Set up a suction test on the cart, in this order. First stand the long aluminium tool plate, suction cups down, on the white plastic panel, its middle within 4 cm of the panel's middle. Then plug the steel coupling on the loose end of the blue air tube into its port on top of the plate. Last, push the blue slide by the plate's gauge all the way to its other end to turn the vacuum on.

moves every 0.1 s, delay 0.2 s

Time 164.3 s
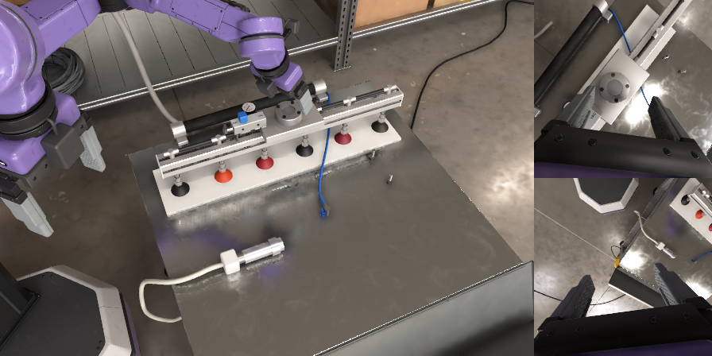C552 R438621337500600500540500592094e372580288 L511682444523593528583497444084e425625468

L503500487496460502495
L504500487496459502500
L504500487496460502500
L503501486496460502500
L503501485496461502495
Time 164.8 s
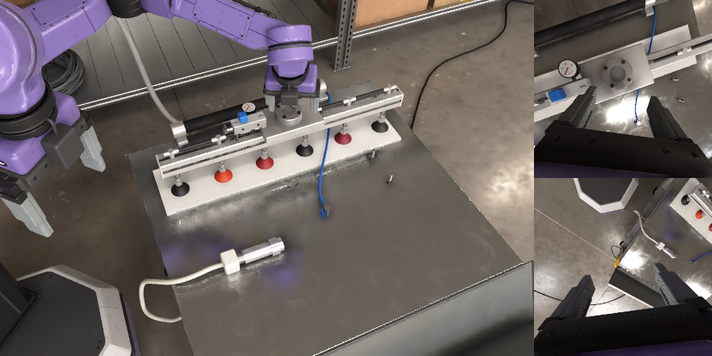C552 R438621337500600500540500592094e372580287 L512682439503595530600498498079e435622455

L504501485496461502500
L505500485496462502500
L505500485496464501500
L505500485496465501496
L505501485496467501500
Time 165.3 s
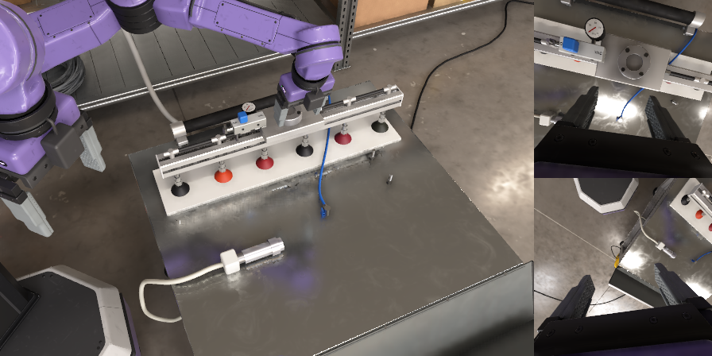C552 R438621337500600500540500592094e372580288 L514683433485597521586502551074e442623444

L506501485497467500500
L507502484498468499500
L507503484499467497495
L508503485500466497500
L508503485500465496500
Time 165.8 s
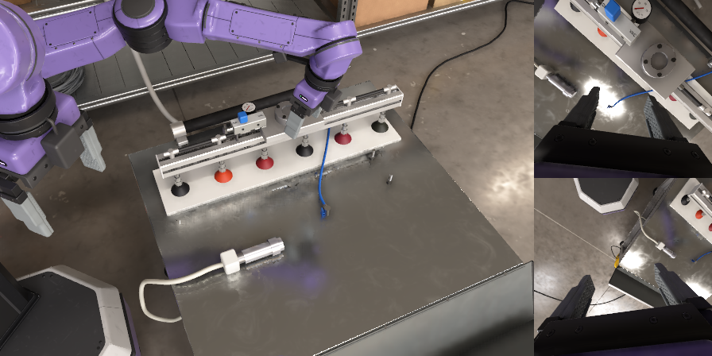C552 R438621337500600500540500592094e372580288 L516683427478597508553505585065e446627435

L509503486500464496500
L509503485500462495496
L509504485500461495500
L508504486500462495500
L507504488500470496500e499509508
